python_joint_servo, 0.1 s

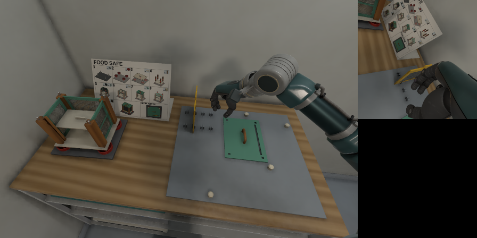R joints 49 59 -39 116 67 -75 15, 520 -189 301, 0 0 -100, 87 50 0, 27, tips 15 26 125, 24 68 125, 6 68 125, -10 41 66, -22 39 59. Torso joints 848. Base. Head -5 49. Camera 131 -12 717, 66 -5 -75, -8 -100 0
arm.servo_j([0.848, 1.027, -0.672, 2.029, 1.173, -1.317, 0.266])
arm.gripper.move(0.027)
arm.move_thumb(0.015, 0.026, 0.125)
arm.move_index(0.024, 0.068, 0.125)
arm.move_middle(0.006, 0.068, 0.125)
arm.move_ring(-0.010, 0.041, 0.066)
arm.move_little(-0.022, 0.039, 0.059)
torso.move(0.848)
base.move(0.000, 0.000, 0.000)
head.move(-0.084, 0.848)

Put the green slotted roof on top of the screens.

arm.servo_j([0.849, 1.026, -0.673, 2.030, 1.172, -1.318, 0.268])
arm.move_index(0.023, 0.067, 0.125)
arm.move_ring(-0.010, 0.041, 0.067)
base.move(-0.009, -0.033, -0.005)
